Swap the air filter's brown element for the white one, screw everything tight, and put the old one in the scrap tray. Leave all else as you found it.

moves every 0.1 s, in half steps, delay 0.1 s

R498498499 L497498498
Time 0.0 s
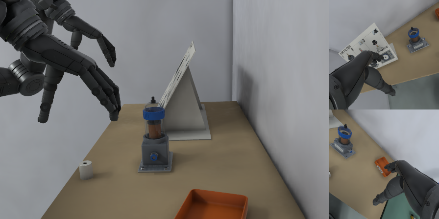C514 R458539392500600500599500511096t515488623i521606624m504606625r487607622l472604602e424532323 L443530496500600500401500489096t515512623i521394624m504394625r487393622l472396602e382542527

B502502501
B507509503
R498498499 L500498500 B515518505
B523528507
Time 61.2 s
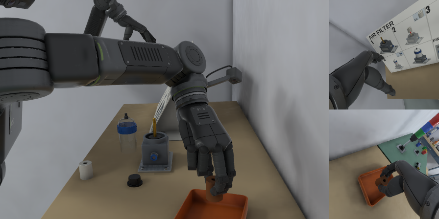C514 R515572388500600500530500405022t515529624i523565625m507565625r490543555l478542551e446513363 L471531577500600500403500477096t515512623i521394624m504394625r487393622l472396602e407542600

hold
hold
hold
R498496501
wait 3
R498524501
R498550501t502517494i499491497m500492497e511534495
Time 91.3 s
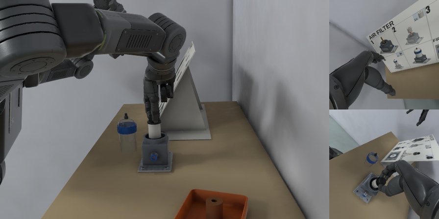C514 R488558454499600499494501600018t515530624i524563625m505562625r490543556l478542551e448504370 L471531577500600500403500477096t515512623i521394624m504394625r487393622l472396602e407542600

Rt500499500i499500500m499500500
Rt500499500i500501500m499501500
Rt500499500i500502500m500501500
Rt501498500i500502500m500502500
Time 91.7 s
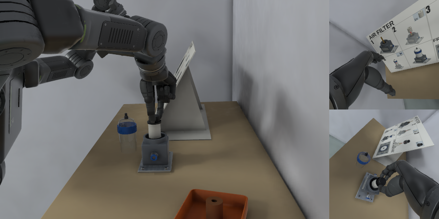C514 R488558454500600499519501598021t514528624i524564626m505564625r490543556l478542551e442501366 L471531577500600500403500477096t515512623i521394624m504394625r487393622l472396602e407542600

Rt501496500i500504500m500504500
Rt501493500i500508500m501508500r500498504l500499504
Rt500495500i500506500r500499503l500499503
R498498499500484500500r500498507l501498506
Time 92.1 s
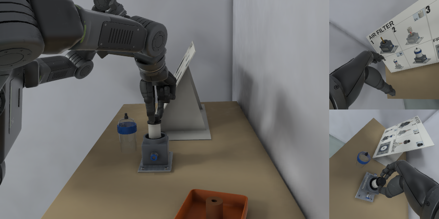C514 R488558454500600499519501598032t515523624i524570626m505570625r490542558l478541553e442501366 L471531577500600500403500477096t515512623i521394624m504394625r487393622l472396602e407542600

R498498499500444500500r500500504l500499503
R500498500500408500500r500500504l500500503
R500498500501388502500r500500502l500500502
R498498501501382502500r500500502
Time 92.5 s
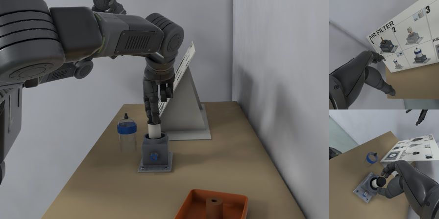C514 R488558454501600499476501597036t515521624i524572626m506572625r490541563l478540557e448506369 L471531577500600500403500477096t515512623i521394624m504394625r487393622l472396602e407542600

R496498501501382502500r500500502
R496498501500382500500r500500502l501500501
R498498501500382500500r500499501
R498500501498382501500r500499501e541502595
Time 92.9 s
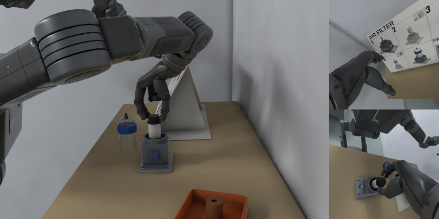C514 R488558454500600501413500549036t515521624i524572626m506572625r490541565l478540559e461510384 L471531577500600500403500477096t515512623i521394624m504394625r487393622l472396602e407542600

R498500501498382501500l500500501e527488592
R498498501498382499500e510462590
R498498499498382499500e492440583
R498496499498382499500e478430572
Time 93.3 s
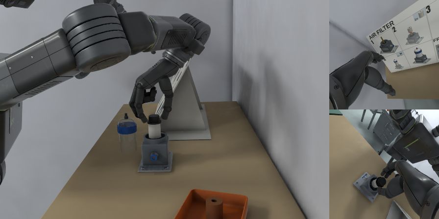C514 R488559454500600501405500470036t515521624i524572626m506572625r490540566l478539560e466508402 L471531577500600500403500477096t515512623i521394624m504394625r487393622l472396602e407542600

R499496496498382499500e475440553
R499496496499382498500e472446535
R499498496499384498500e469450515
R499496498500384500500e466452499
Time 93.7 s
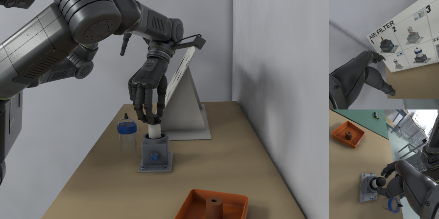C514 R488558454500600500457500410036t515521624i524572626m506572625r490540566l478540560e462496412 L471531577500600500403500477096t515512623i521394624m504394625r487393622l472396602e407542600

R499498498498384501500
R498498499500382500500e477480454
R497500497500382500500
R499496496500382500500
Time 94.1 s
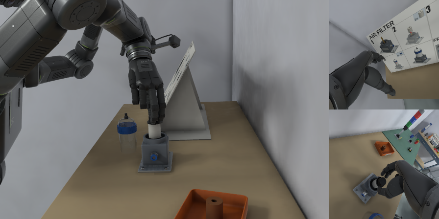C514 R488558454500600500536500407036t515521624i524572626m506572625r490540566l478540560e456489408 L471531577500600500403500477096t515512623i521394624m504394625r487393622l472396602e407542600

R499498496500382500500
R498498499500382500500
R498498499500384500500
R498498499500392500500t500504500i500495500m500496500
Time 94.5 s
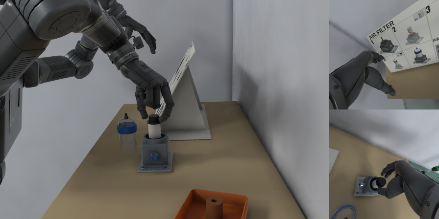C514 R488558454500600499593500463036t515521624i524572626m506572625r490540566l478540560e453492390 L471531577500600500403500477096t515512623i521394624m504394625r487393622l472396602e407542600

R499498496502418499500t500510500i500489500m500490500
R499498496502446499500t500512500i500488500m500488500
R499498498502470499500t500507499i499496499m500497499l501500499
R498500501500500500500t502519494i498491496m500493496r500500497l501500498e498496499
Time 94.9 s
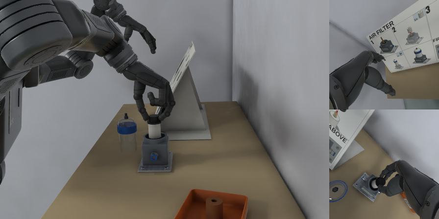C514 R488558454500600500599500514020t515528625i524564626m506563626r490540566l478540560e449502373 L471531577500600500403500477096t515512623i521394624m504394625r487393622l472396602e407542600

R498500501501548502500t503531487i497485494m499488494l501500497e512466544
R500498500500588500500t504534484i498483493m499486493r500500497
R500498500500608500500t504535483i497481493m499485493r500500497l500500498e529446604
R500498500499614498500r500500497l500500498
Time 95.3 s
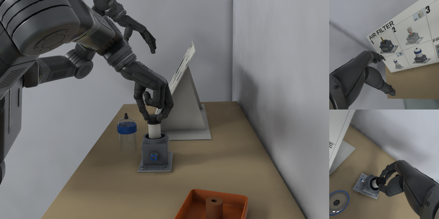C514 R487559454500600500598500478017t515531624i524563625m505562624r490540563l479540557e451497380 L471530577500600500403500477096t515512623i521394624m504394625r487393622l472396602e407542600

R501496498499614498500t505534484l500500498
R501496498500614500500t506532485i497482493m501487494r500500497l501501498e523480597
R501498496500614500500t505531486l501501498
R499498496500612500500t505529487i498483494m501488495r500501497l500501498e512490580
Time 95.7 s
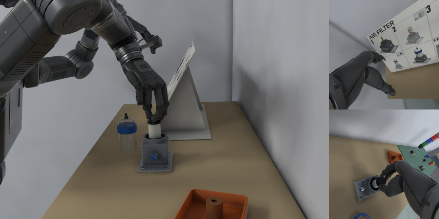C514 R487559454500600500554500416017t514531624i523563625m505563624r490540560l479540554e455491400 L471531577500600500403500477096t515512623i521394624m504394625r487393622l472396602e407542600

R499498496498614501500t505529488i498484494m500489495l500500498e506490573
R499496496500614500500t505528488r500501498l500500498
R499496496500614500500t505527489i498485495l500501498e513510538
R499498496500614500500m500490496r500501499
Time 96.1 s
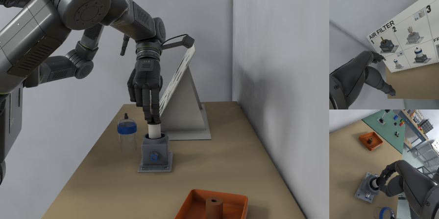C514 R487559454500600500479500402017t514531623i524563625m506563624r490541557l479541552e457489413 L471531577500600500403500477096t515512623i521394624m504394625r487393622l472396602e407542600

R499498496500612500500
R499498496500612500500t505526490i497486495r500501499
R498498494500612500500r499501499
R496498495500612500500t505525490e511526449
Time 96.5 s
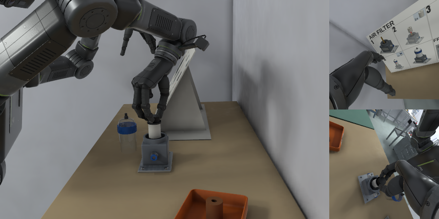C514 R488559454500600500417500444017t514531623i525563625m506563624r490542556l478542551e460493415 L471531577500600500403500477096t515512623i521394624m504394625r487393622l472396602e407542600

R496498495502614499500m500491496r500501500e510536423
R496498495502614499500r500501500e505542405
R496498495502612499500e491534401
R497496497502612501500t505527489e480532398
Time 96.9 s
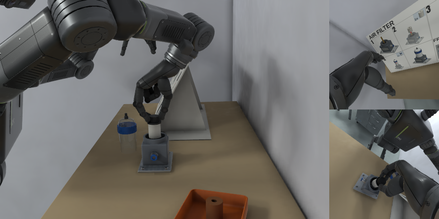C514 R488559454501600499402501518017t514531624i525563625m506563624r490543556l478542551e461498401 L471531577500600500403500477096t515512623i521394624m504394625r487393622l472396602e407542600

R497496497502614501500e469530396
R498496499502614499500t507527489i497486495m500489496e458522400
R496496499502614499500e449516406
R496496501502600499500e452514422
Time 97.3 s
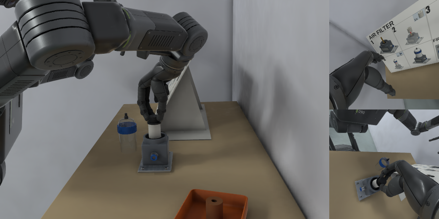C514 R488559454500600499442501582016t510532623i525562625m506564624r490543556l478542551e456504381 L471530577500600500403500477096t515512623i521394624m504394625r487393622l472396602e407542600

R498496501504562499500t512526490m499487495
R501496502502524499500t515525490
R501496502t517525490i496488495
Rt518524491m500488495
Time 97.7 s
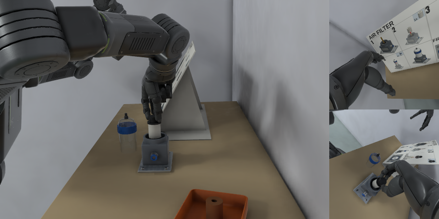C514 R488559454500600500476500597015t507532622i525561625m506563625r490543556l478542551e449505371 L471531577500600500403500477096t515512623i521394624m504394625r487393622l472396602e407542600

Rt514522492i497487495m500491496
R494496500500498500500t506510497i499494498m500497499
R494496500500496500500t498500500i501499500m500501501
R494496500500496500500t498499500i500501500m500502501
